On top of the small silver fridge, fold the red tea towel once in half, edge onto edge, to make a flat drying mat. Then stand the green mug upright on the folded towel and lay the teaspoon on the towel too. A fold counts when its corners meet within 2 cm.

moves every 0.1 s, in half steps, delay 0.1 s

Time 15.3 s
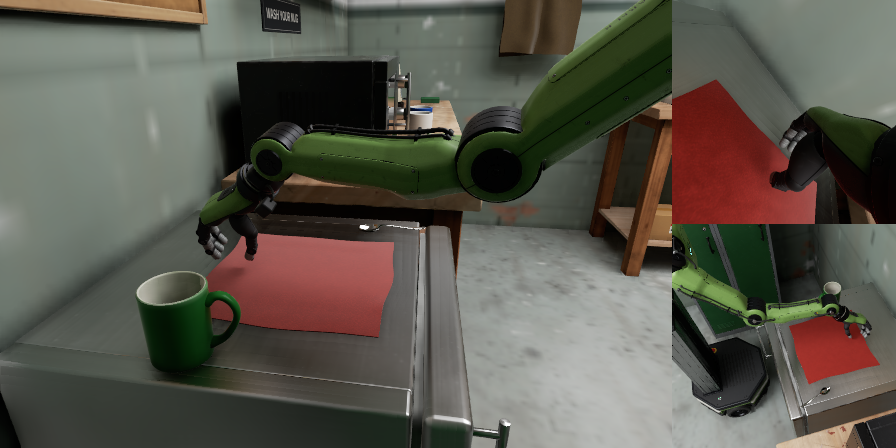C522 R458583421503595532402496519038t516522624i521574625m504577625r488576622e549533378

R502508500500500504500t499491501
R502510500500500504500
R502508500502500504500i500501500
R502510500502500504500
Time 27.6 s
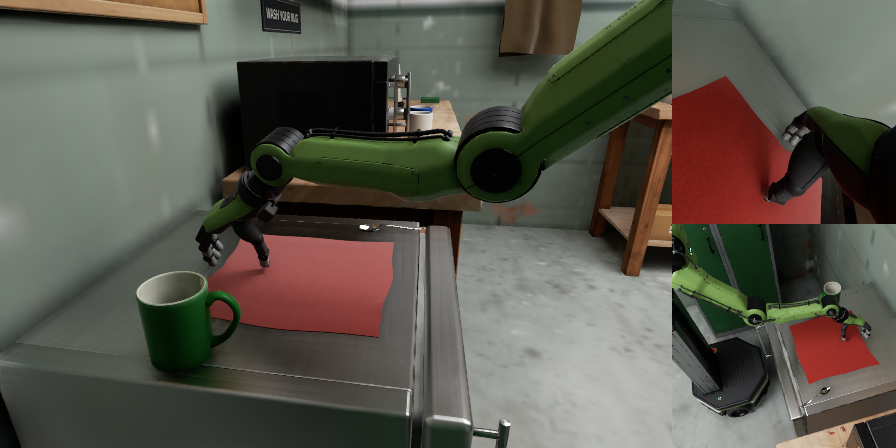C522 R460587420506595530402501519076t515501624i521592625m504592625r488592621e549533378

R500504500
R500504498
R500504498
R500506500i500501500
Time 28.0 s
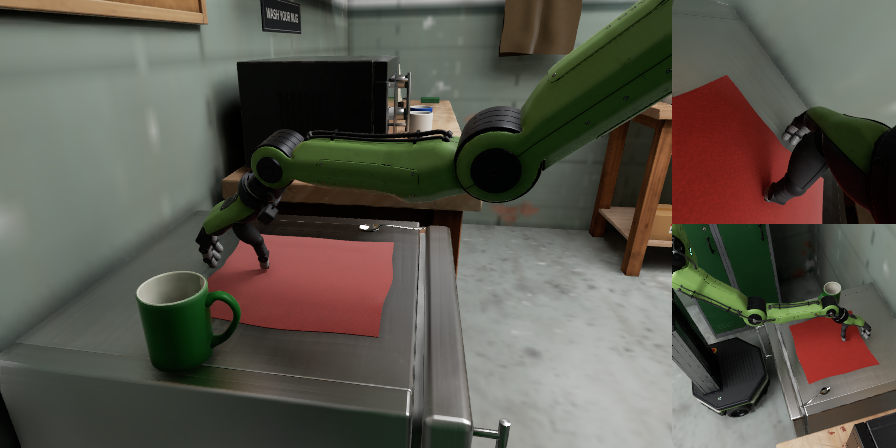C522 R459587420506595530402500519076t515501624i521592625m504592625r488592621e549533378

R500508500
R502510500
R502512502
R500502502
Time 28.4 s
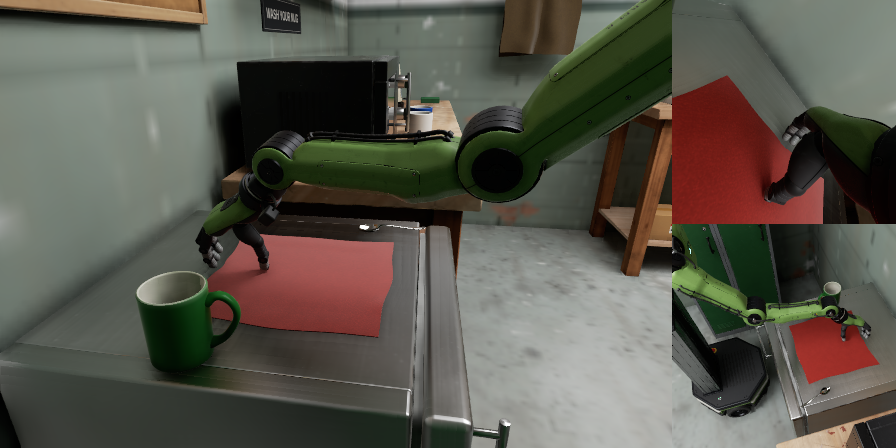C522 R459587420505595530402500518076t515501624i520591625m504592625r488592621e549533378

hold
hold
Ri501501500
Ri501502500
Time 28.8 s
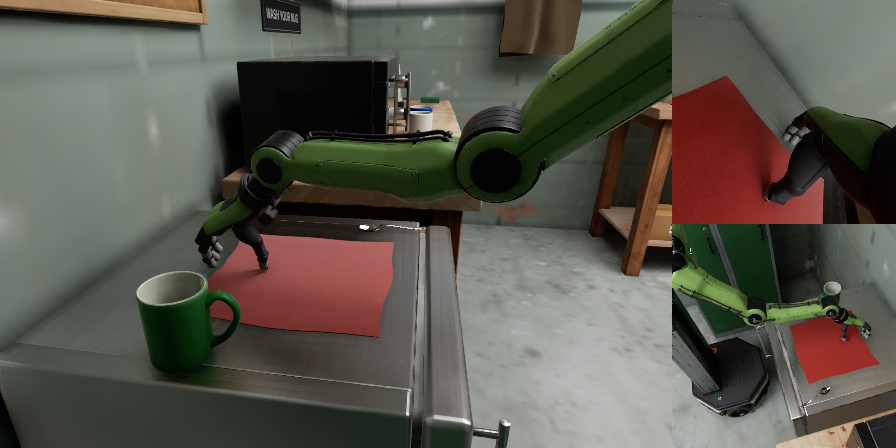C522 R459587420506595530402500519076t515501624i521592625m504592625r488592621e549533378

hold
R500496500t500498500i500504500m500502500r500503500
R500484496498502498500
R498474492498504500500t500498500i500502500
R495474488496504502500i500499500
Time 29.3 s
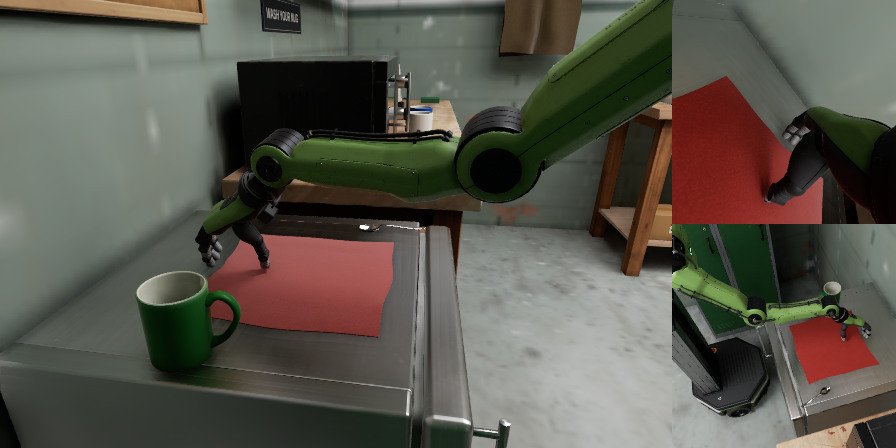C522 R459586419507595530402501519080t515500624i521596625m504594625r488595621e549533378

R495482484496504500500
R493490478492504500500
R491496470490506502500
R488498462488508503500
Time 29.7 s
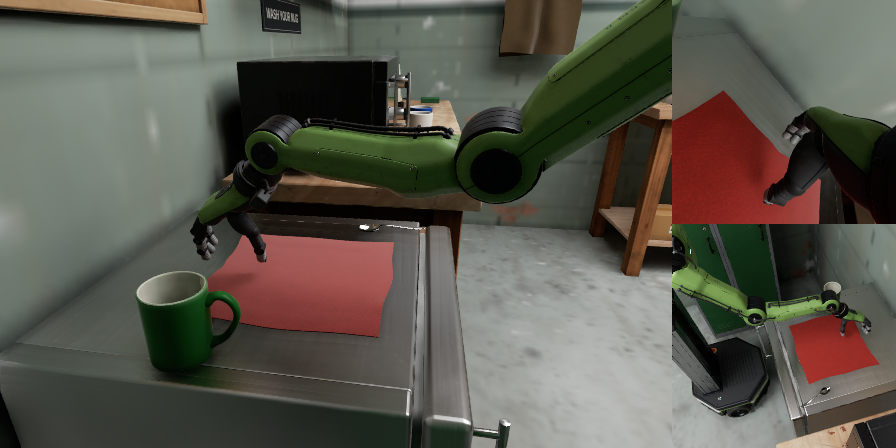C522 R458582416507596526402501522081t515499624i521595625m504594625r488595621e548533377

R488498454486510505500
R488498448484510505500
R490500446484510505500
R488498448484510505500
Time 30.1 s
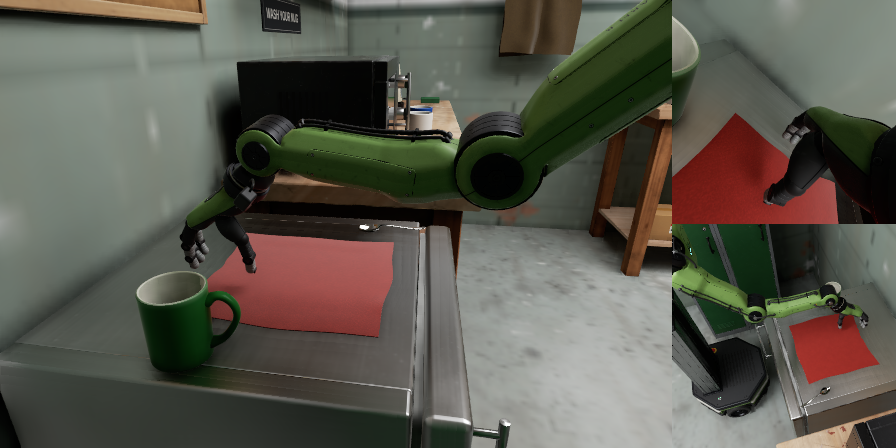C522 R456582405505599514404501529081t515499624i521595625m504594625r488595621e547534372

R490500452486508505500
R490498458488506505500
R490502462490504502500
R493510468492504502500
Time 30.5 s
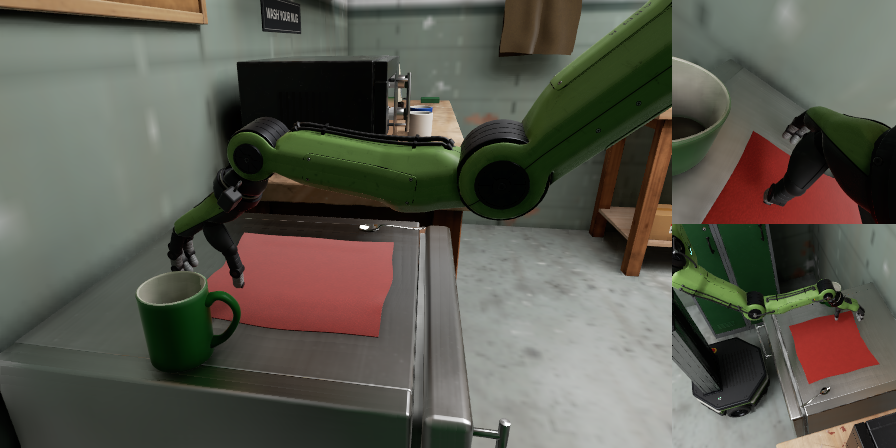C522 R453582395502600504406501534081t515499624i521595625m504594625r488595621e546535368

R495516472494502502500
R497522478496500502500
R497520484
R500512492498500500500
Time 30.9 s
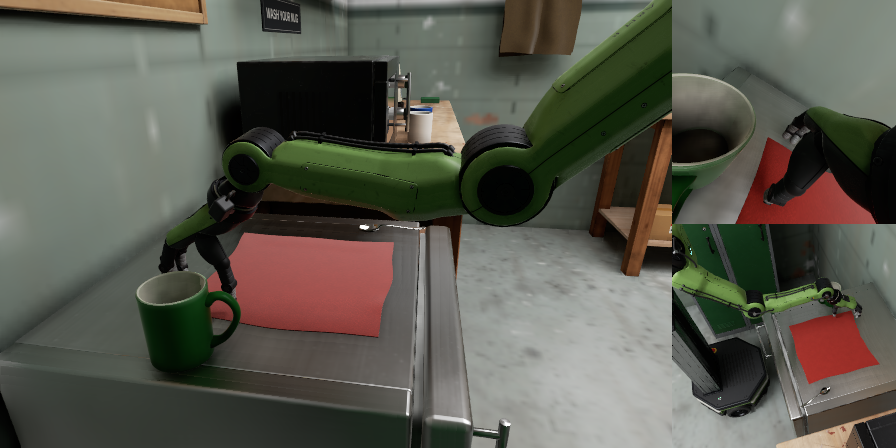C522 R452585390501600500406501535081t515499624i521595625m504594625r488595621e546536366

hold
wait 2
R500500500
R498502500
R498504500
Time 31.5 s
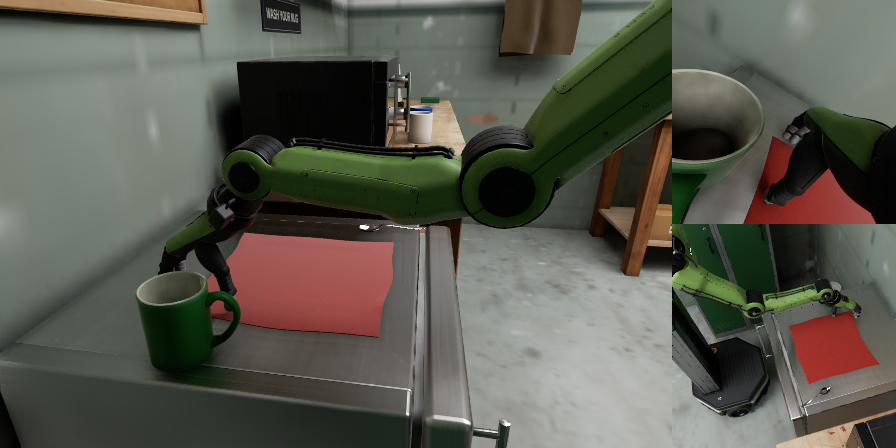C522 R452586389501600499406501535081t515499624i521595625m504594625r488595621e546536366

R500504500
R500504500
R500504500
R500504500
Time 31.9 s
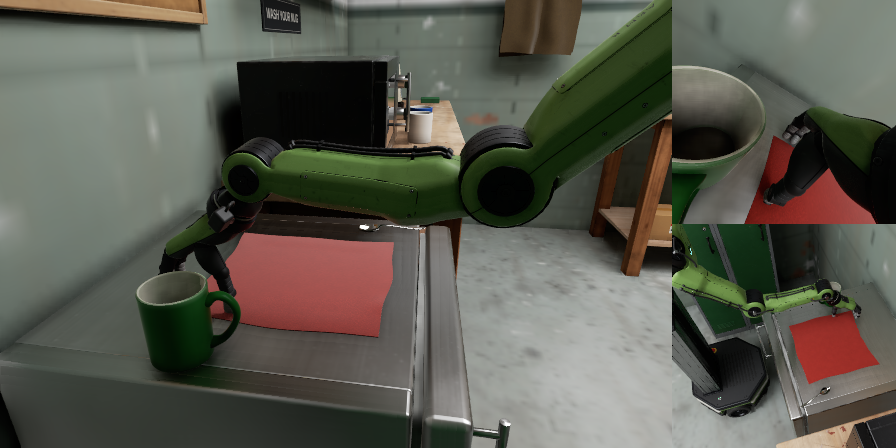C522 R452587389501600499406501535081t515499624i521595625m504594625r488595621e546536366

R500504500
R502506500
R502506500
R502508500m500501501
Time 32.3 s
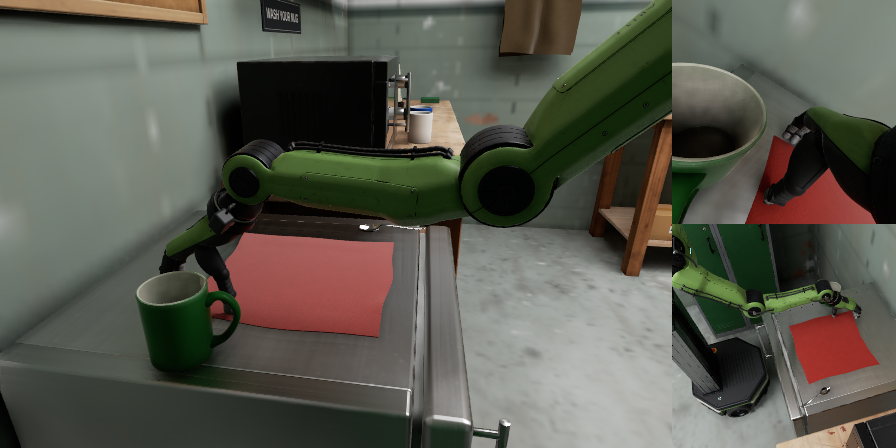C522 R452588389500600499406500535081t515499624i521595625m504594625r488595621e546536366

R502510500
R500500500500500500500
hold
hold
R500502500
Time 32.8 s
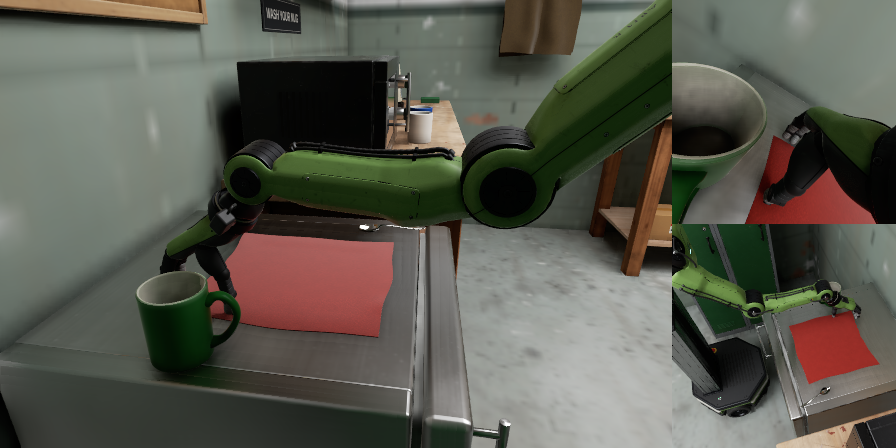C522 R452587389500600500406500535081t515499624i521595625m504594626r488595621e547536366

hold
hold
hold
R502504500500500500500
R502506500500500502500
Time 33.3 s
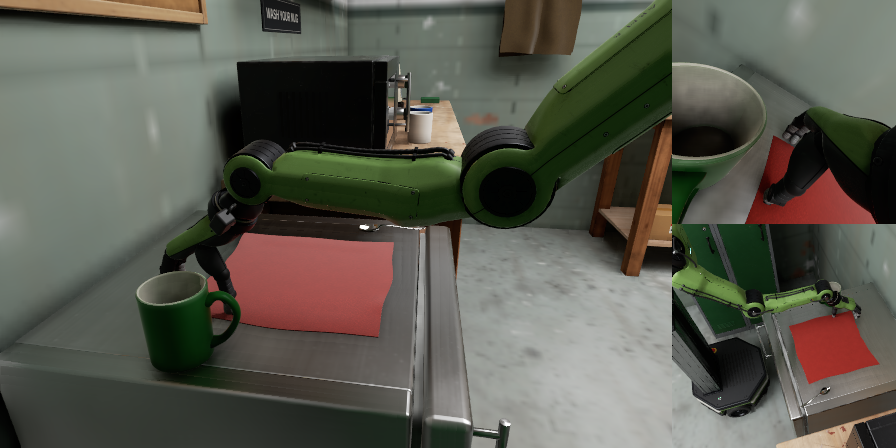C522 R452587389500600500406500535081t515499624i521595625m504595626r488595621e547536366

R502508500500500502500
Rm500500499
hold
hold
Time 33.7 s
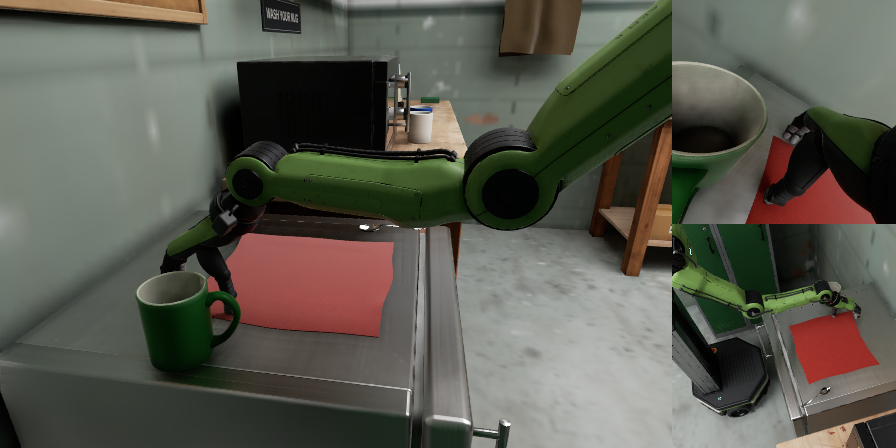C522 R452588389499600500406499535081t515499624i521595625m504595625r488595621e547536366

hold
R504508500t500508500i500493500m500493500r500493500
R514508495t500513500i500488500m500487500r500488500
R520508493t500513500i500488500m500488500r500488500
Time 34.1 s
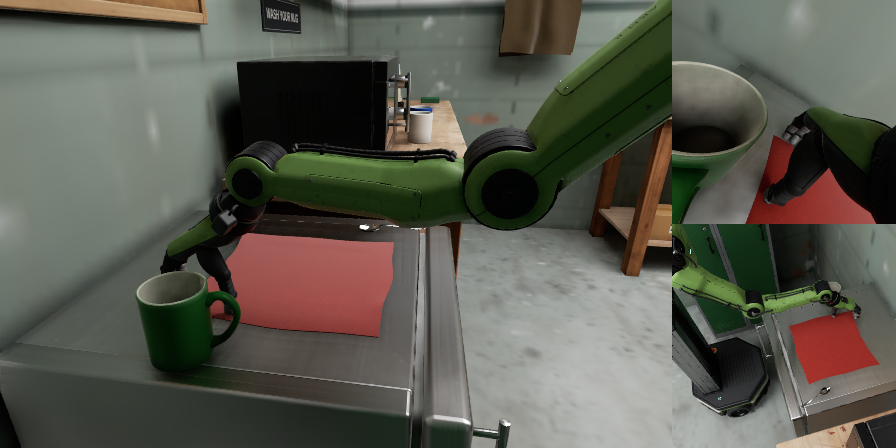C522 R453588389499600500406499535075t515501624i521591625m504591625r488591621e547536366

R516508495t501513500i500494500m500497500r500495500
R510510498t502528497i500487499m500493500r500495500
Rt503539491i499479497m500489498r500495500
Rt503533492m500488498r500493500
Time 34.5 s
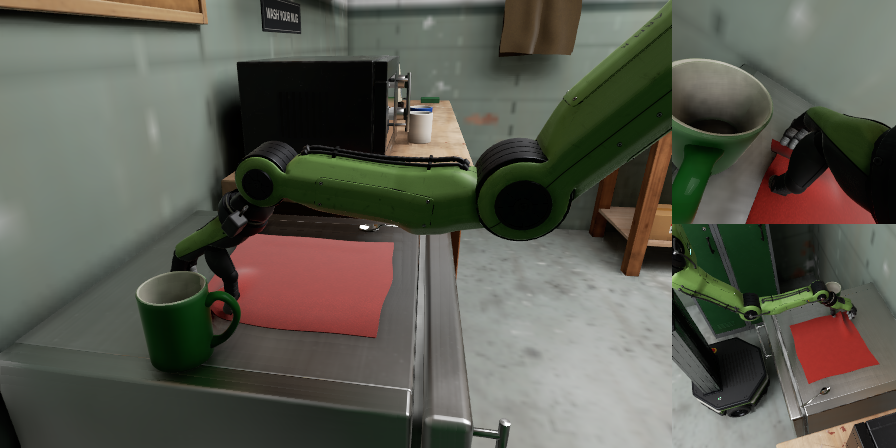C522 R456588388499600500406499535041t515522623i521576625m504580625r488581621e550539365

Rt501514496i500489498m500489499r500489500
Rt498471506i501516502m500506502r500502500
Rt498462507i501522503m500510502r500506500
R502504500i501525502m500513502
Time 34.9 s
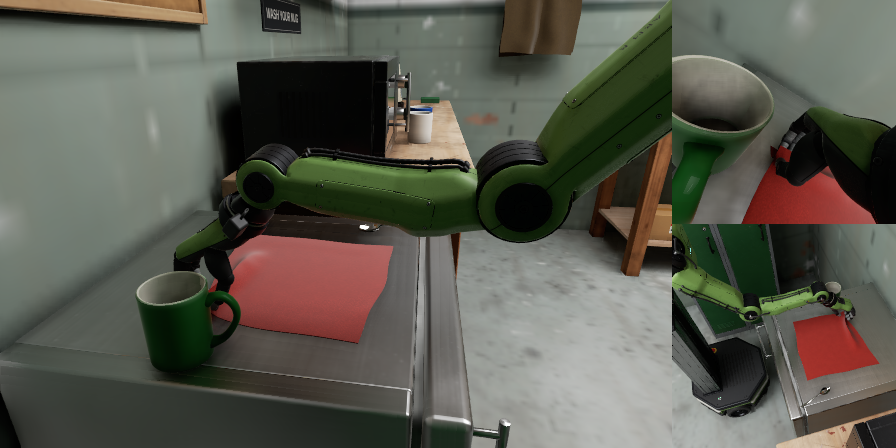C522 R455588388498600500406498535025t516532622i521570624m504573624r488576622e551540365

Rt499479501i500509500m500505500
Rt500487500i500498500m500501500
Ri500494500
hold
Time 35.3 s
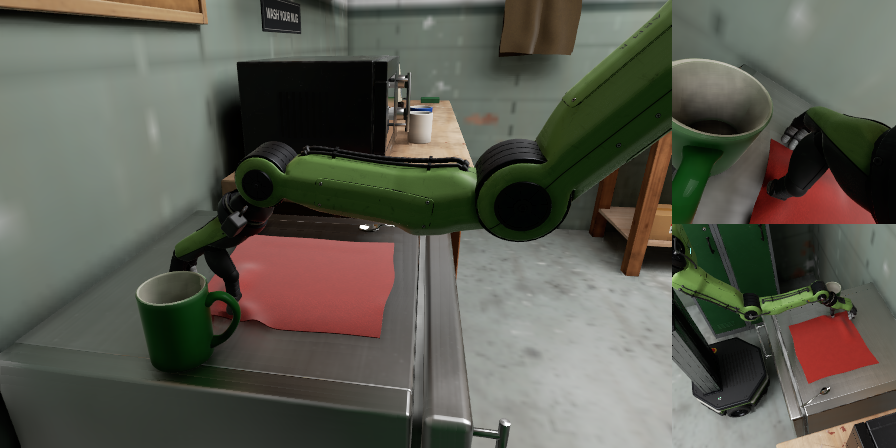C522 R455588388499600500406499535061t515506624i521583625m504581625r488581622e550539365

Rt500498500
Rt500501501
Rt500503501
Rt500504501
R502508502t500505500
R502506502t500506500
R500506502t501507500
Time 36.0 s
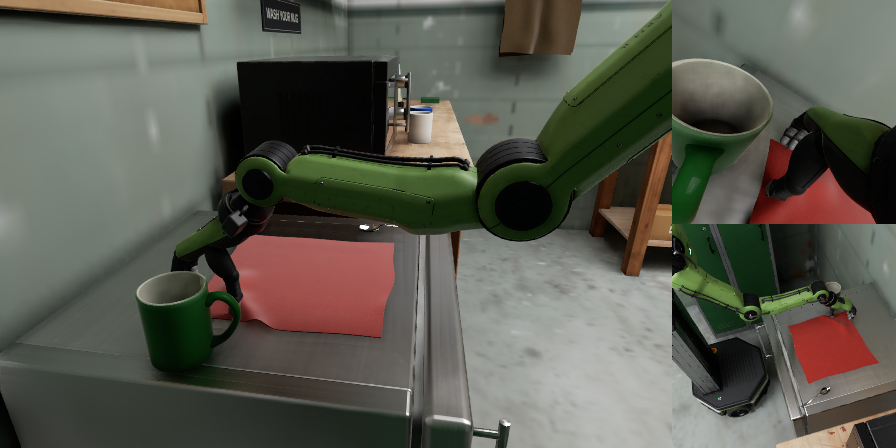C522 R456587388499600500406499535059t515507625i521581625m504581625r488581622e550539365

Rt501507500
Rt501507500
Rt500507500
hold
hold
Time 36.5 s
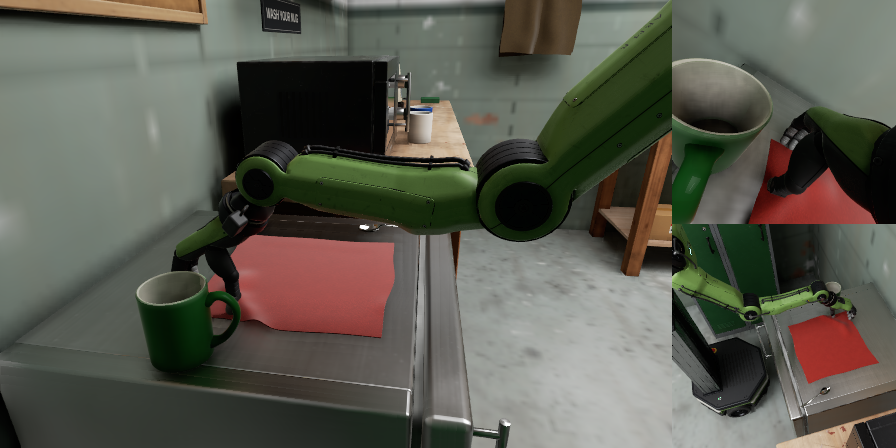C522 R456587388499600500406499535053t515514625i521581625m504581625r488581622e550539365

R500504502t500505500
hold
hold
R500506500t500502500
hold
Rt501501500
hold
Rt501500500
hold
Rt501499500
hold
hold
R500504500t501498500
hold
hold
R500506500t501498500
hold
hold
Rt501498500
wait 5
Rt501498501
hold
hold
hold
